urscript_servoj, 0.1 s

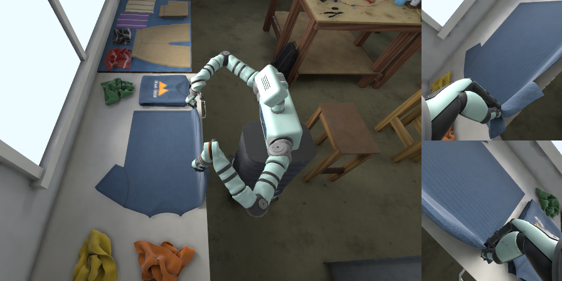R joints 91 72 -65 109 -128 100 -153, 534 -212 877, -37 0 -93, 93 1 -37, 0, tips 13 29 105, 18 40 105, 4 42 106. L joints 82 81 -37 112 131 -123 94, 501 271 974, -33 0 -94, -94 -1 33, 0, tips 11 -30 105, 18 -38 104, 3 -39 105. Torso joints 130. Base. Camera 543 705 1932, -8 -53 -85, -100 6 6
servoj([1.5922, 1.2621, -1.1265, 1.9017, -2.2388, 1.7430, -2.6703]) # right
rq_move(255) # right
set_thumb([0.013, 0.029, 0.105]) # right
set_index([0.018, 0.040, 0.105]) # right
set_middle([0.004, 0.042, 0.106]) # right
servoj([1.4312, 1.4082, -0.6514, 1.9616, 2.2892, -2.1401, 1.6353]) # left
rq_move(255) # left
set_thumb([0.011, -0.030, 0.105]) # left
set_index([0.018, -0.038, 0.104]) # left
set_middle([0.003, -0.039, 0.105]) # left
set_torso([0.130])
set_base([0.000, 0.000, 0.0000])

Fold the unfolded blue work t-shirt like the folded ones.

servoj([1.6187, 1.2357, -1.1410, 1.8356, -2.2183, 1.7689, -2.7214]) # right
set_thumb([0.017, 0.066, 0.084]) # right
set_index([0.014, 0.017, 0.090]) # right
set_middle([0.004, 0.028, 0.098]) # right
servoj([1.4839, 1.3434, -0.6791, 1.8470, 2.2720, -2.1789, 1.6011]) # left
set_thumb([0.018, -0.066, 0.084]) # left
set_index([0.014, -0.015, 0.090]) # left
set_middle([0.005, -0.027, 0.098]) # left
set_torso([0.129])
set_base([0.000, 0.000, 0.0001])
